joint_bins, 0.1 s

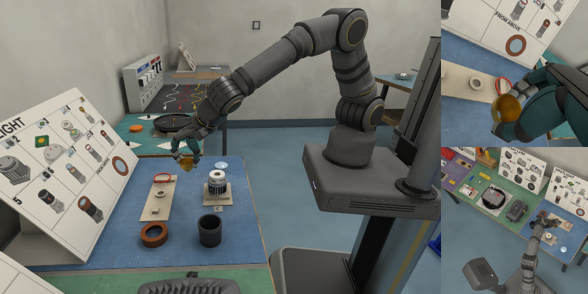R joints -36 28 -6 91 -40 45 80, 537 200 935, 1 0 -100, 92 -40 1, 37, tips 13 14 104, 18 63 105, 3 63 105. Torso joints 505. Base. Camera 377 730 1256, 12 -88 -45, -99 -13 0

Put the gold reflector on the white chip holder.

123 116 128 144 124 128 136 69 128 127 128 128 128 128 128 129 129 128 128 128 128
